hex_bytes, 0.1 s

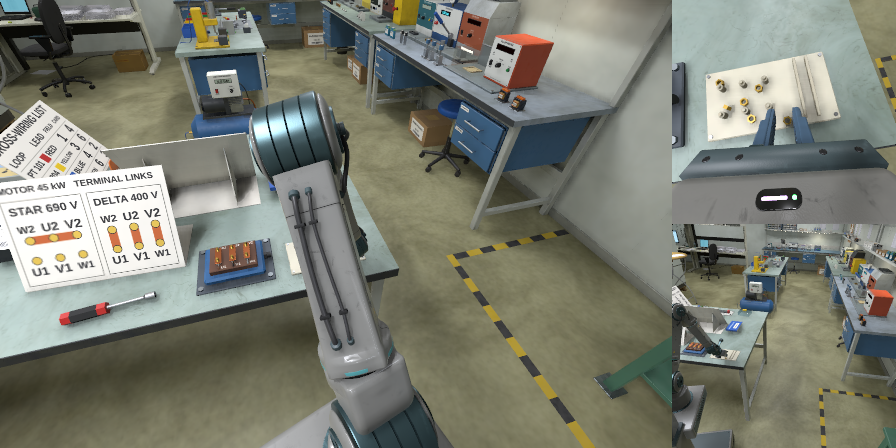R 2 672 603, -12 78 62, 99 2 16, 23. Base. Camera 722, 0 68 73, 100 0 0

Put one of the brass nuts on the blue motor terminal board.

7F980A7F97B86F685ED1C800800800
